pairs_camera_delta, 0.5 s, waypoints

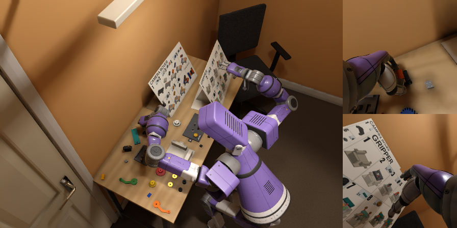R 348 -262 1719, -18 -5 98, -80 -58 -18, 96, tips 15 -12 123, 21 106 124, 4 106 125, -13 107 122. L -153 81 1740, 2 58 81, 99 11 -10, 16, tips 17 -25 106, 17 -68 108, 6 -44 63, -10 -43 56. Base. Camera 1495, -2 -58 -82

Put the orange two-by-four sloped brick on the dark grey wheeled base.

R: position x=+0 y=+0 z=+0 thumb thumb_x=+0 thumb_y=+0 thumb_z=+0 index index_x=+0 index_y=+0 index_z=+0 middle middle_x=+0 middle_y=+0 middle_z=+0 ring ring_x=+0 ring_y=+0 ring_z=+0 | L: position x=+2 y=+2 z=+18 grip=-15 thumb thumb_x=+0 thumb_y=-6 thumb_z=-3 index index_x=+1 index_y=+8 index_z=-3 middle middle_x=+0 middle_y=+0 middle_z=+0 ring ring_x=+0 ring_y=+0 ring_z=+0 | base forward=+0 left=+0 turn_left=+0.0
